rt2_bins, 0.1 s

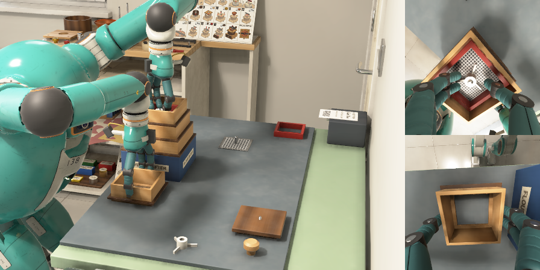R 372 -159 50, 1 0 -100, 0 100 0, 99, tips 0 -59 145, 12 57 147, -12 57 146. L 377 3 180, -3 2 -100, 69 -72 -4, 41, tips 0 29 145, 12 -28 146, -12 -29 146. Base. Camera 832 -1354 688, -23 90 -38, 97 25 1

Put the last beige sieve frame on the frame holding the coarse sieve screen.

0 128 128 128 128 128 128 84 128 129 129 128 124 128 128 125 128 128 128 128 128 128 128 172 128 128 128 128 128 128 128 128 128 128 128 128
